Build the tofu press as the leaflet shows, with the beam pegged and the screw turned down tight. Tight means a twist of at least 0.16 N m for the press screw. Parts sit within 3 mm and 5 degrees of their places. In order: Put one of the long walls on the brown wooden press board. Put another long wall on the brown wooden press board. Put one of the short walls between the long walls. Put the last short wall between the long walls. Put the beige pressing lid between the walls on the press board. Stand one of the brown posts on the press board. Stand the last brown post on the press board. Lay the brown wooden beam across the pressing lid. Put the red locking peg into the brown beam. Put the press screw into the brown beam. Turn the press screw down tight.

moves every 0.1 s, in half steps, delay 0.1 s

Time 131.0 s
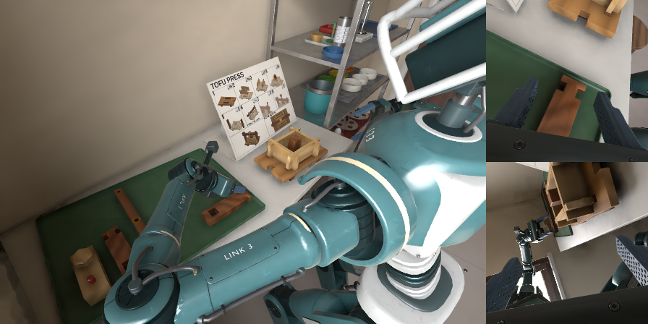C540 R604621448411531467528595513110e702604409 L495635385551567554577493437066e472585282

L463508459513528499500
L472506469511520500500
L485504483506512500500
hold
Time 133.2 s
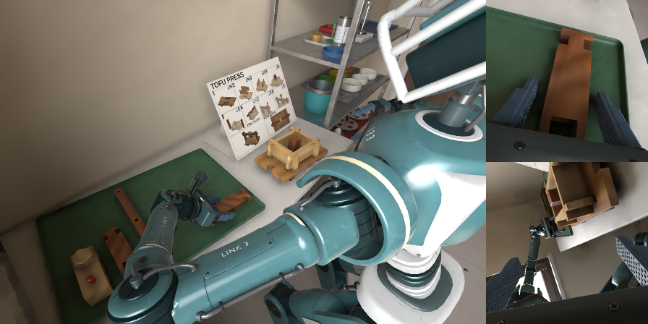C540 R604621448411531467528595513110e702604409 L490652378561562549563499423066e471588283

L500500500500500500460
L500500500500500500460
L500500500500500500460
L500500500500500500490
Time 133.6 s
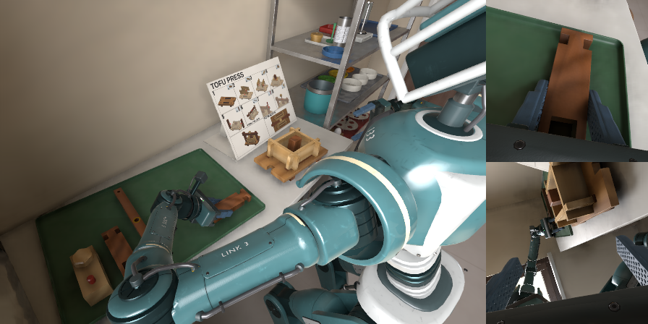C540 R604621448411531467528595513110e702604409 L490652378561562549563499423044e471588283

L500500500500500500490
L500500500500500500490
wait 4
L500490500
L499480497
L498474499
L500476500
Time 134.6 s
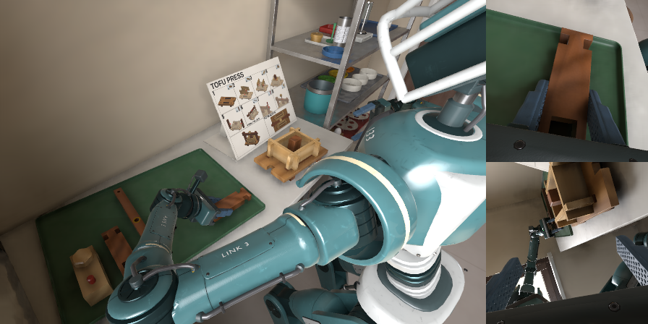C540 R604621448411531467528595513110e702604409 L490650378561562549564499423043e472587282

L502476501
L502478501
L500486500
hold
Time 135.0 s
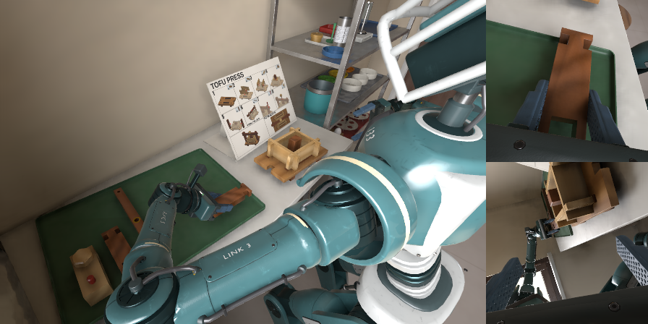C540 R604621448411531467528595513110e702604409 L490644378561562549563499423043e472586281

hold
hold
L506482507495496496500
L511462515490490494500
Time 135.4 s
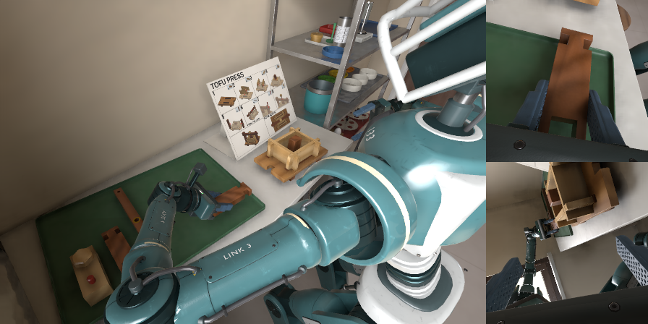C540 R604621448411531467528595513110e702604409 L490644378561562549564498423043e472586281

L518450525485484489500
L523446529482480486500
L525456528480478485500
L528466527478478484500
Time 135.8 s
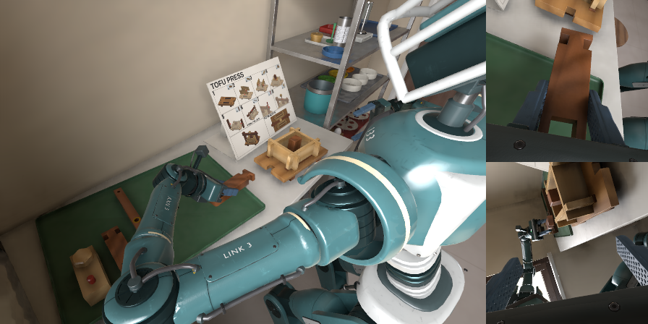C540 R604621448411531467528595513110e702604409 L494633384560563550572484433043e471585282

L530472526478476484500
L530474526478476484500
L530472526476474484500
L529472525476474484500
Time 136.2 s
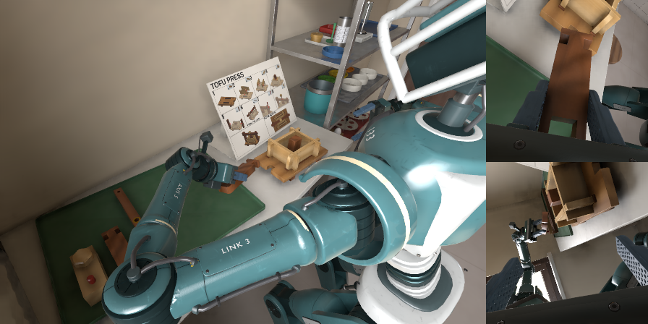C540 R604621448411531467528595513110e702604409 L500628389559564550579466450043e470585286

L529472525476474484500
L528472527476476484500
L528474527476476484500
L528476527478474484500
